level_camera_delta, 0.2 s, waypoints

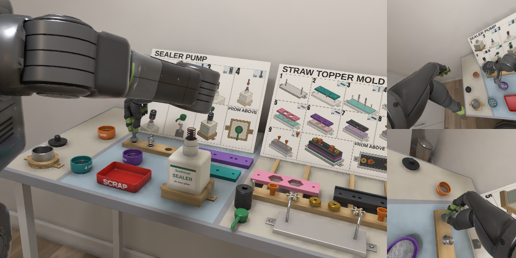R -163 455 1156, 0 100 0, -56 0 83, 3, tips 14 37 124, 24 54 126, 6 56 125, -10 43 56, -22 42 51. L -312 45 1027, 0 100 0, -2 0 -100, 96, tips 15 12 123, 21 -106 124, 4 -106 125, -13 -107 122, -28 -104 102. Camera 516, 2 36 93, 100 -5 0

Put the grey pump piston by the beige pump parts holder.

R500503499500500500497t500509498i499496499m500494498r500499500l501500500 L500500500500500500500
